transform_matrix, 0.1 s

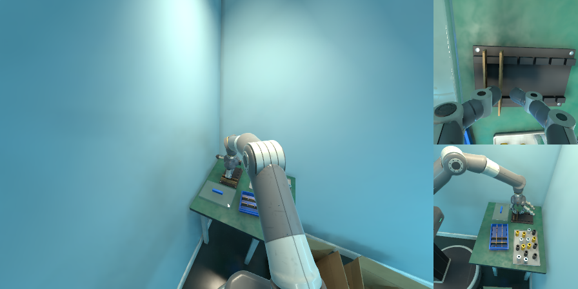R 677 303 870, 7 -1 -100, 99 -9 7, 11, tips 0 -19 176, 30 124 157, 0 16 178, -30 123 158. Base. Camera 22 184 1637, 75 25 -62, 32 -95 0
matrix: 0.093 0.993 0.073 0.677 0.996 -0.092 -0.010 0.303 -0.003 0.074 -0.997 0.870; gripper: 0.011; thumb: 0.000 -0.019 0.176; index: 0.030 0.124 0.157; middle: 0.000 0.016 0.178; ring: -0.030 0.123 0.158
base: 0.000 0.000 0.000

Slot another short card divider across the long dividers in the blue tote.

matrix: 0.094 0.993 0.077 0.677 0.996 -0.094 -0.007 0.304 0.000 0.077 -0.997 0.869; thumb: 0.000 -0.018 0.176; ring: -0.030 0.125 0.156
